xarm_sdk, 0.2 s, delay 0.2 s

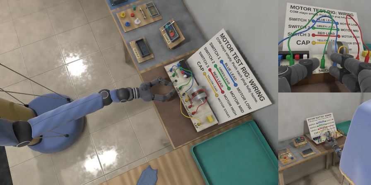R 938 -314 80, 97 -23 -6, -23 -97 1, 20, tips 0 -22 176, 15 20 178, -15 20 178. Base. Camera 654 -548 1081, 11 27 -96, 92 -39 0
arm.set_servo_cartesian([938.4, -313.7, 80.1, 171.8, -86.6, -5.3])
arm.set_gripper_position(110)
arm.move_thumb(0.0, -21.9, 176.3)
arm.move_index(15.2, 20.5, 177.9)
arm.move_middle(-15.2, 20.1, 177.8)
base.move(0.0, 0.0, 0.0)

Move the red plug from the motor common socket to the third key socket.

arm.set_servo_cartesian([934.2, -346.8, 99.5, 174.0, -88.0, -4.5])
arm.set_gripper_position(112)
arm.move_thumb(0.0, -22.5, 176.5)
arm.move_index(15.2, 20.5, 177.4)
arm.move_middle(-15.2, 20.2, 177.7)
base.move(0.0, -0.1, 0.0)
